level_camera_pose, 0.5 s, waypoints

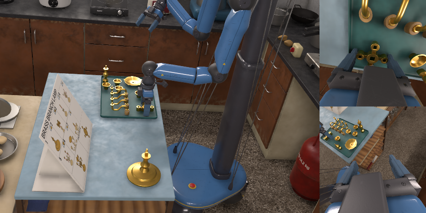R 14 904 2132, -50 67 -55, -74 0 67, 94. L 55 1105 1591, 0 100 1, -15 -1 99, 88. Base. Camera 1126, 7 56 82, 99 -12 0
R504726783450567445426500567094 L514776648500600501485499599088 B500500500

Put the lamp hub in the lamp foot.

L514766636500600501485499599080
